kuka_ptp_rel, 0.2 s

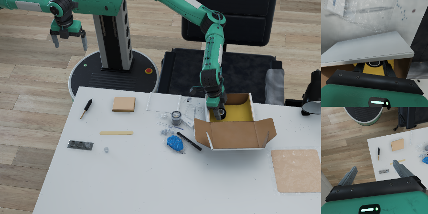R joints 110 9 -85 78 -72 102 -108, 576 48 336, 0 0 -100, 0 100 0, 110. L joints 45 64 -37 74 54 -90 77, 599 681 26, 7 27 -96, -97 22 -1, 49. Torso joints 505. Camera 1870 673 1585, -63 -13 -77, -16 99 -4

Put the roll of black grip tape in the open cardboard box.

L: GRIP(38.9)
